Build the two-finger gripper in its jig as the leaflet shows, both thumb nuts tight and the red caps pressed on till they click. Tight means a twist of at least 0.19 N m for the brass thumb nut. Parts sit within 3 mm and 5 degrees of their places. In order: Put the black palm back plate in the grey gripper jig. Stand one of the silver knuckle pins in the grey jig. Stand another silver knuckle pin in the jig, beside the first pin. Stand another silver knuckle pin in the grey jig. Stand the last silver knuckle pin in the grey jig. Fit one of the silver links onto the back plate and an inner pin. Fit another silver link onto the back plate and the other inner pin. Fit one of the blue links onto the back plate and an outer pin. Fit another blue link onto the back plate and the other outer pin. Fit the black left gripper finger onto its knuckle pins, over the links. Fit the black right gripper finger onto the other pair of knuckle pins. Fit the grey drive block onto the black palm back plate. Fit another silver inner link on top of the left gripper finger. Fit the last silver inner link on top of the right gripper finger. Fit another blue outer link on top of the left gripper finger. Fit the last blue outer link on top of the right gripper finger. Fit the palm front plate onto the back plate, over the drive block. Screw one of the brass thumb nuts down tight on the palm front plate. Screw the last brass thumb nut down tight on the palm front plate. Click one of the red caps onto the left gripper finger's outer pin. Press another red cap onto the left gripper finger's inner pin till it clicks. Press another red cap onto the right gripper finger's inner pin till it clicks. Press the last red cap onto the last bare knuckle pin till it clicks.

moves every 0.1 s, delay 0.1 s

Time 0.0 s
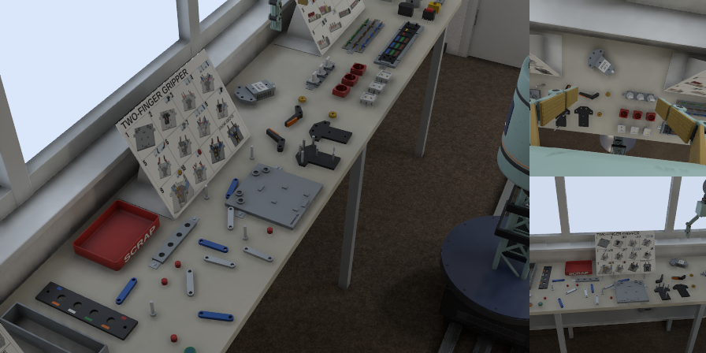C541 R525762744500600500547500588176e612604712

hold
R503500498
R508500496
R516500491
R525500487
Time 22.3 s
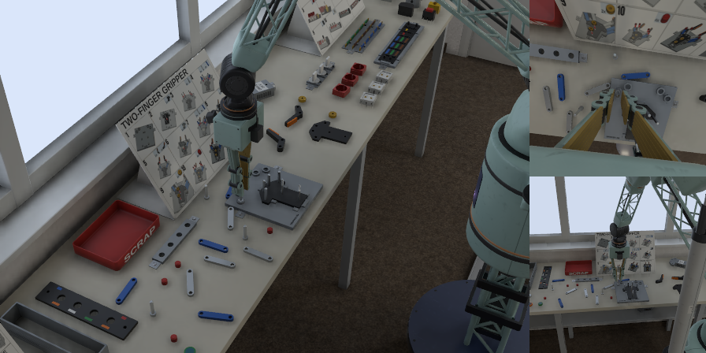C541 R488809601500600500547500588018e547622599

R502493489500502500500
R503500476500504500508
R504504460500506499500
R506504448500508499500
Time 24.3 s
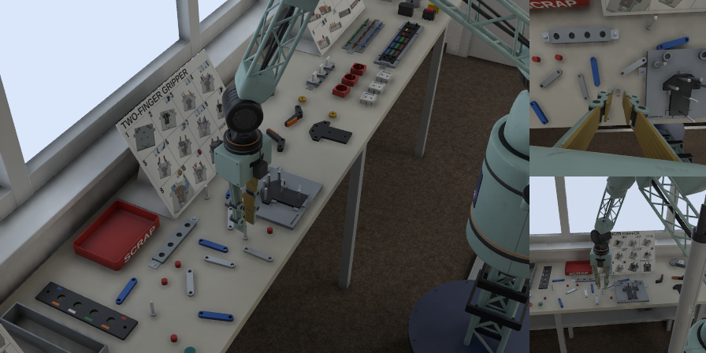C541 R491811569500600500562500578026e547622577

R500510500
R500503500
hold
hold
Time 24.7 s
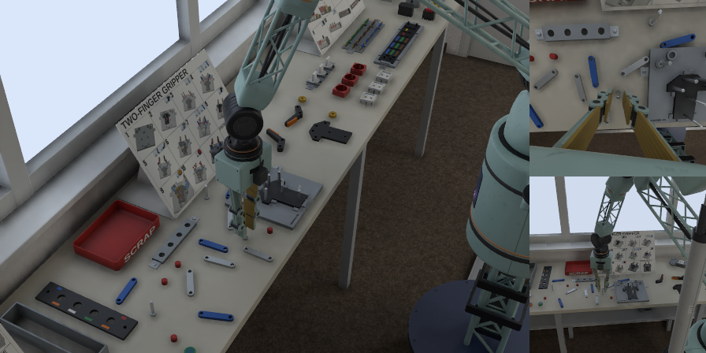C541 R491815569500600500562500578026e545626576

R500500500500500500474
hold
hold
hold
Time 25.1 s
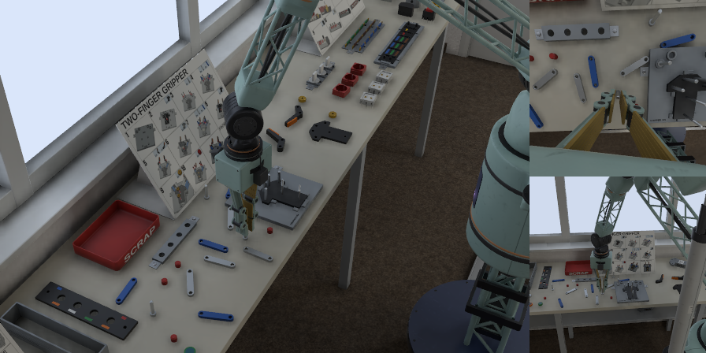C541 R491815569500600500562500578007e545626576

hold
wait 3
R500496500
R500492500
R500487501
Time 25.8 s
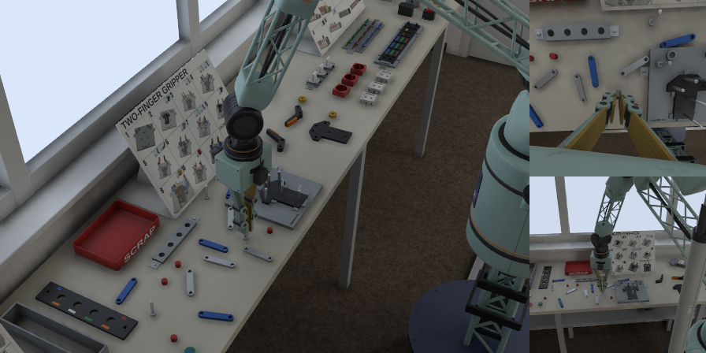C541 R491815569500600500562500578006e545625576

R499485504
R498485513500501500500
R497486524500503499500
R495483540499505499500
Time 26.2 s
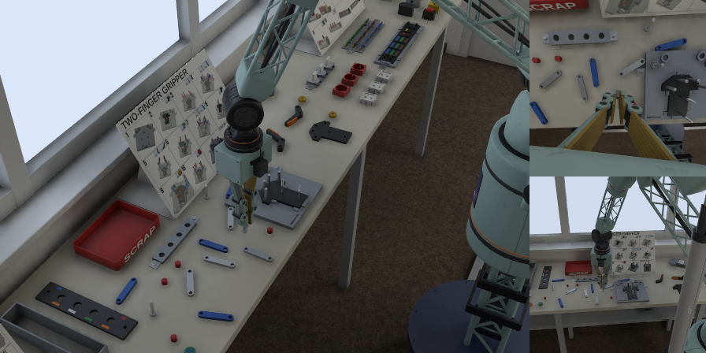C541 R491809571500600500563500578006e548621578

R494477552500507500500
R493474559500507500500
R493477559501507500500
R494487552501506499500
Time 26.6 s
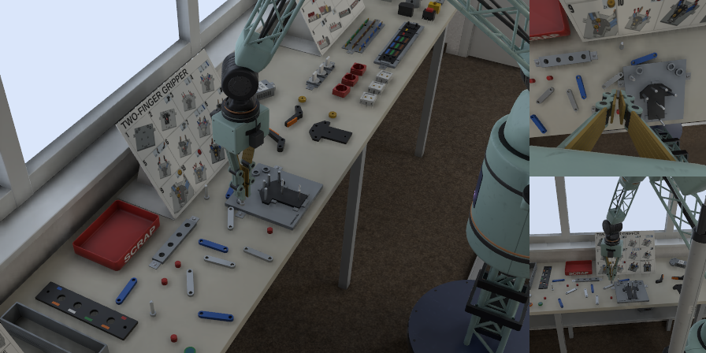C541 R489800590500600499569501572006e552616592

R496500541502505499500
R497516526502503500500
R498527514
R499528505
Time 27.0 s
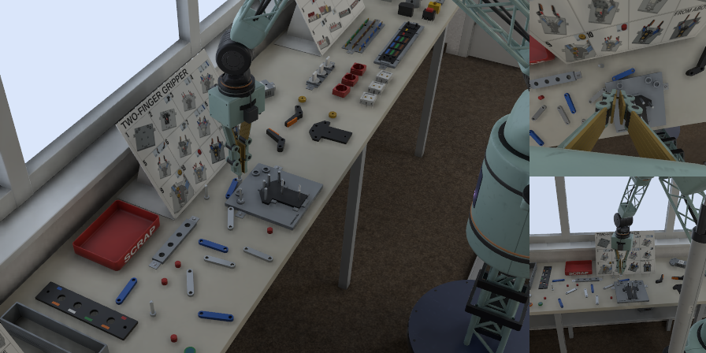C541 R487799608501600498574501567006e552616604

R500521501
R501510499
R500504499
hold
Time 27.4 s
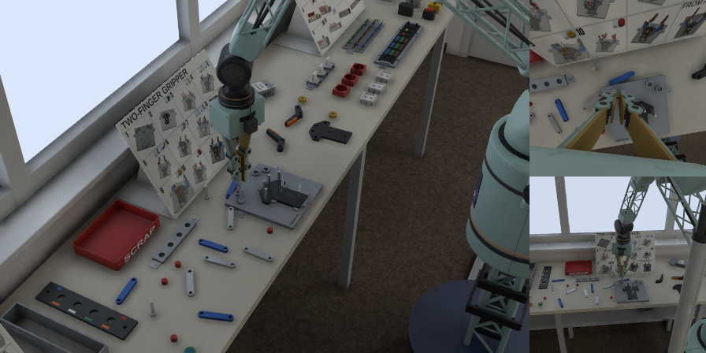C541 R487808609500600500574500567006e547622605

hold
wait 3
R500502500
R500504500
R500505500
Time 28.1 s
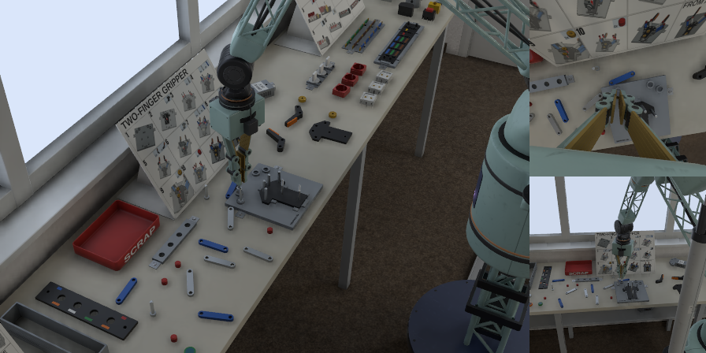C541 R487808609500600500574500567006e547622605

R501505500
R501505500
R500505500
R500505500
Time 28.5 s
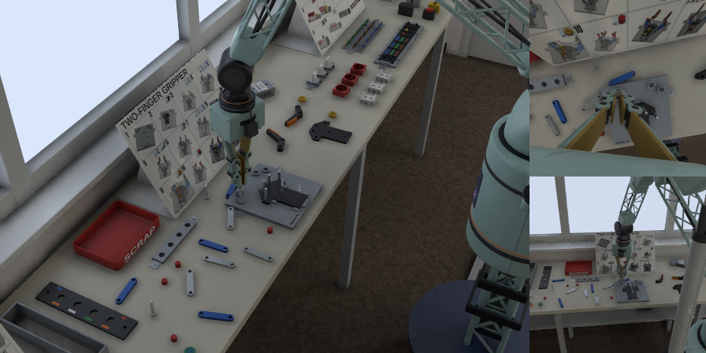C541 R487810609500600500574500567006e546624605

R500505500
R500504500
hold
hold
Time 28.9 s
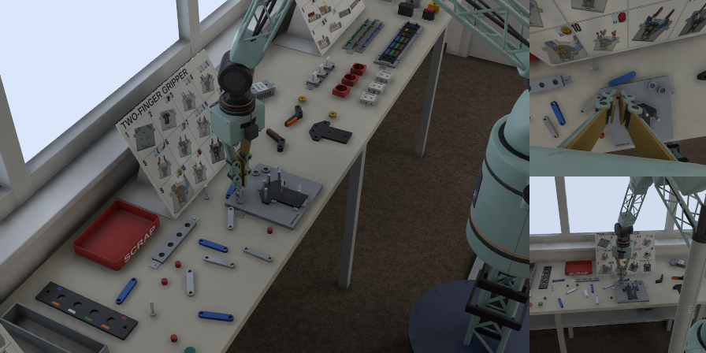C541 R487812609500600500574500567006e545625605

R500501500500501500512
hold
hold
hold
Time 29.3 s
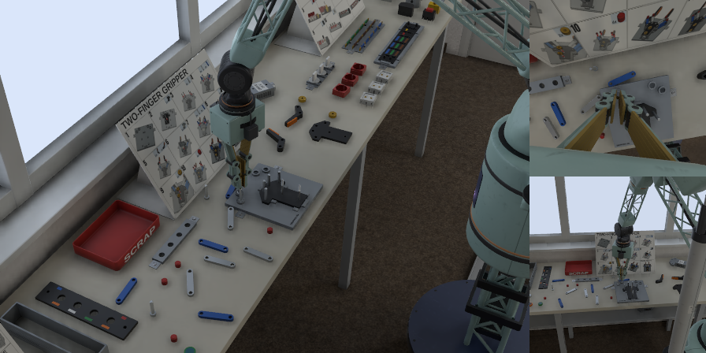C541 R487812609500600500575500566010e545625605

hold
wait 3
R500497500
R500491500
R500485500
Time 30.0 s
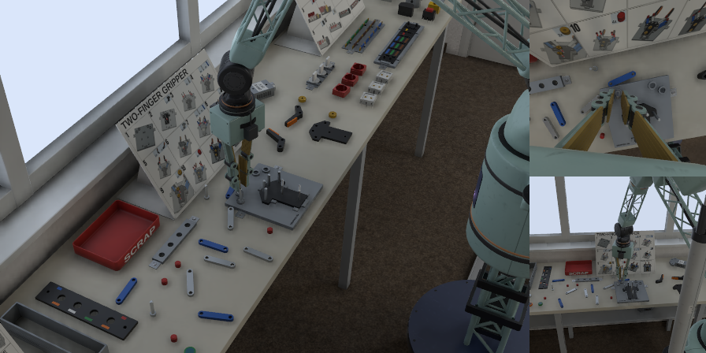C541 R487812609500600500575500567018e545625605

R500481500
R499485497
R497492493
R492498483500500500508
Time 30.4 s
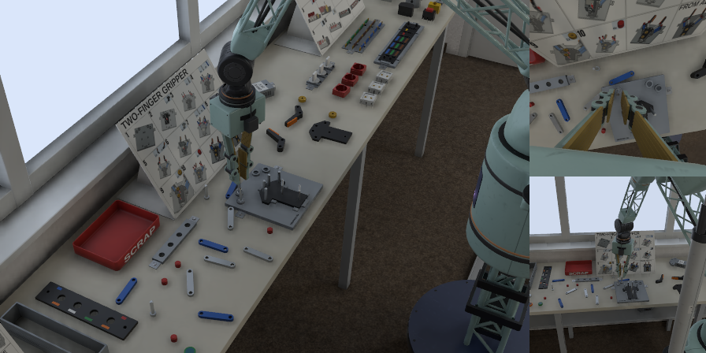C541 R487805609500600500575500566018e548620604

R486501470
R480501456
R474502445
R471502439
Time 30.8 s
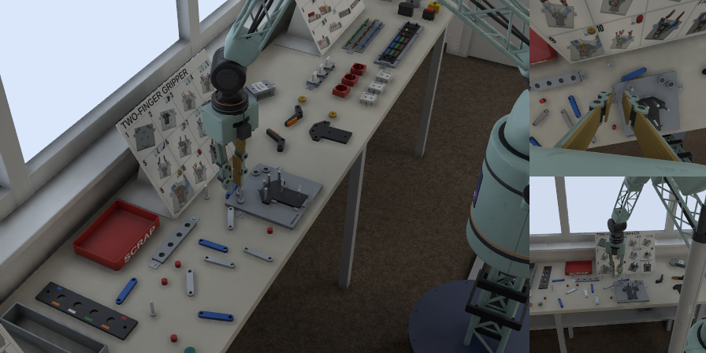C541 R481805598500600500575500566026e546622597

R471502437
R471502437
R471502437
R470502436
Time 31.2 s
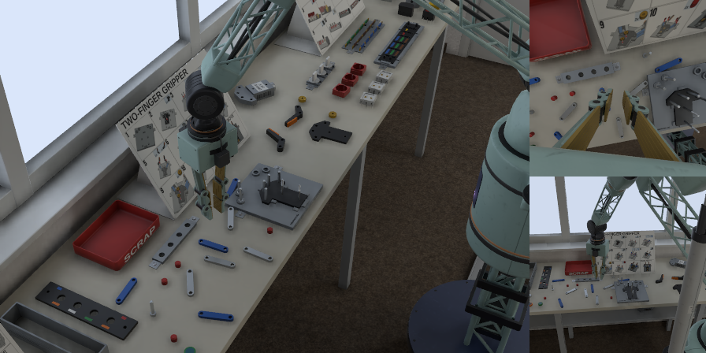C541 R469806573501600501575499566026e542629580

R471502437
R470502437
R470503437
R470503437
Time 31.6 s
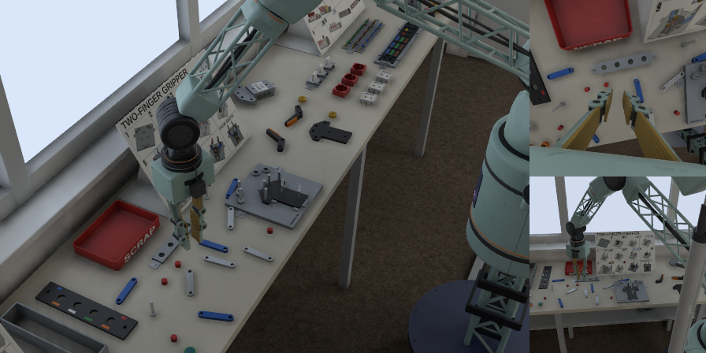C541 R457806547501600501575498566026e538639564

R471503437
R473502442
R475502448
R480502460
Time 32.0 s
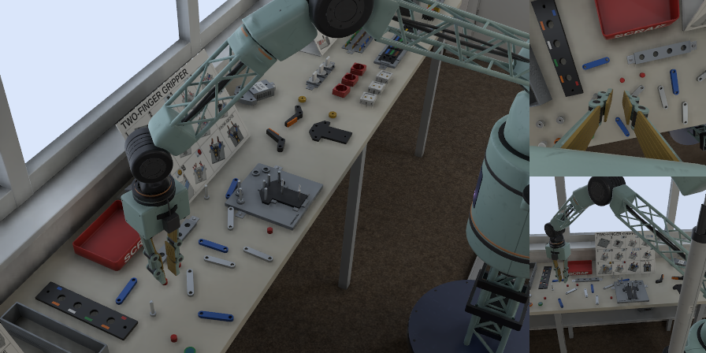C541 R445807521502600501575498566026e534653550

R487502473
R493501487
R496500496
hold
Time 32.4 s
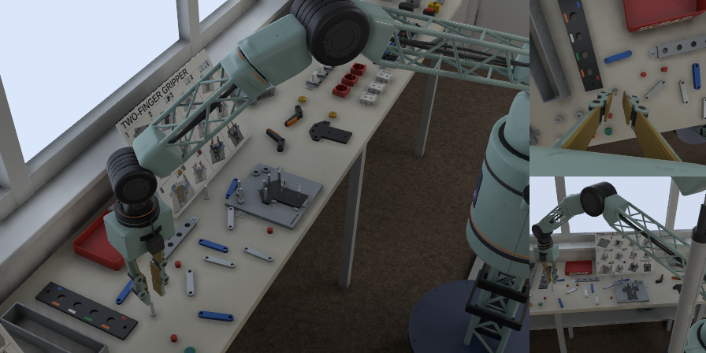C541 R439807509501600501575499566026e533661543

hold
hold
hold
hold
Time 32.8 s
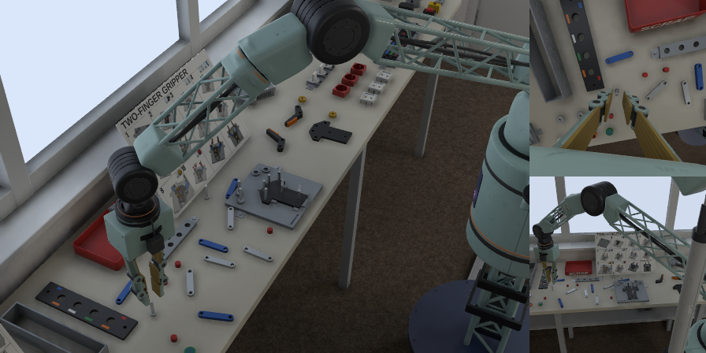C541 R438808509500600500575500567026e533660543

hold
R500503498
R500507496
R500514497
R500518499
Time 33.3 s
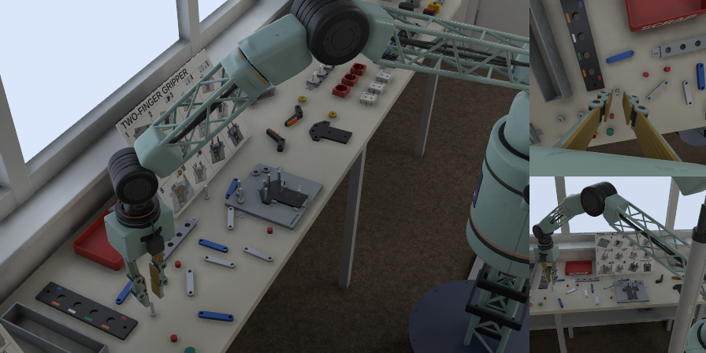C541 R438809508500600500575500566026e532661543

R500516500
R500510499
hold
R500501500
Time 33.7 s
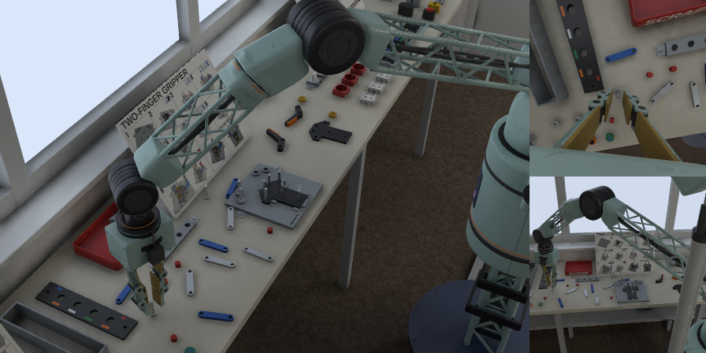C541 R438815508500600500575500566026e531665542

hold
R500500500500500500474
hold
hold
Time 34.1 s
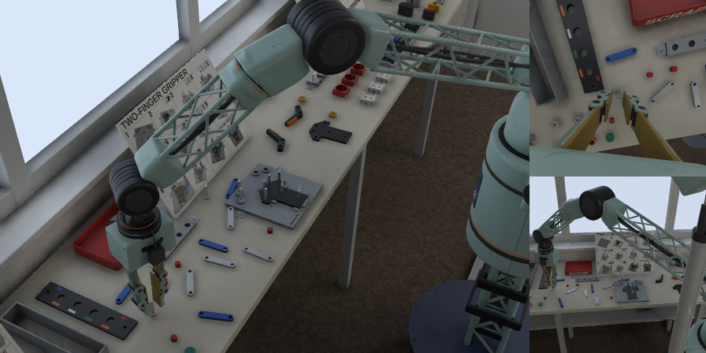C541 R438815508500600500575500566026e531665542

hold
hold
hold
hold
